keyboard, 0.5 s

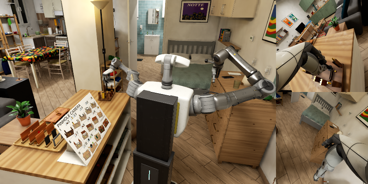R 605 481 1287, 0 100 0, 44 0 90, 104, tips 9 -10 133, 25 112 135, 7 113 135, -11 113 131. L -329 671 1680, -2 100 -10, 83 7 55, 3, tips 17 -39 134, 26 -59 135, 6 -58 135, -11 -47 60. Base. Camera 808, 0 42 91, 100 0 0

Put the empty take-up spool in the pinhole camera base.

L> f40 s1 x3 thumb -2 5 2 index 1 -1 1 middle 1 -3 2
